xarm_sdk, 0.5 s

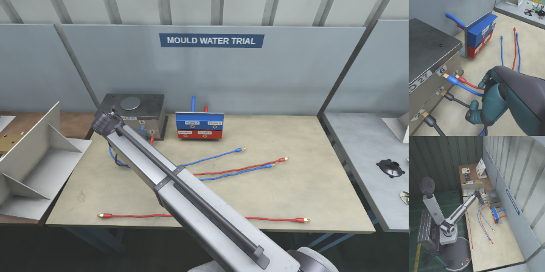R 622 496 124, 35 33 -88, 14 -94 -30, 15, tips 17 24 104, 17 71 105, 6 37 88, -9 32 79, -18 32 70. Base. Camera 32 175 822, 66 1 -75, 2 -100 0
arm.set_servo_cartesian([621.9, 495.5, 123.6, -161.0, -22.0, 1.4])
arm.set_gripper_position(137)
arm.move_thumb(16.9, 24.2, 103.6)
arm.move_index(17.1, 71.2, 105.1)
arm.move_middle(6.0, 37.1, 87.9)
arm.move_ring(-8.8, 31.8, 78.6)
arm.move_little(-18.2, 32.1, 70.2)
base.move(0.0, 0.0, 0.0)

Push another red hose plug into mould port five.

arm.set_servo_cartesian([492.6, 521.7, 108.1, -166.8, -19.9, 34.5])
arm.set_gripper_position(139)
arm.move_thumb(16.8, 23.8, 103.4)
arm.move_index(17.0, 71.6, 105.0)
arm.move_middle(5.9, 37.0, 87.6)
arm.move_ring(-9.2, 31.5, 78.5)
arm.move_little(-17.8, 32.4, 70.7)
base.move(-0.1, 0.0, 0.0)
